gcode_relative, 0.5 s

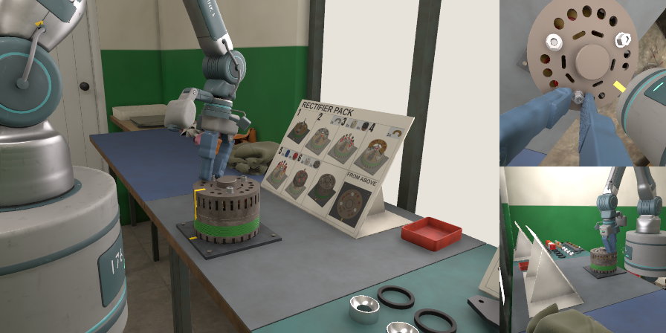R 324 247 132, -18 -18 -97, -69 -68 26, 17. Camera 328 -631 399, 10 96 -27, 99 -11 0

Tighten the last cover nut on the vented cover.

G91 G1 X0.9 Y-3.4 Z0.0 A0.0 B0.3 C20.0 S16.8
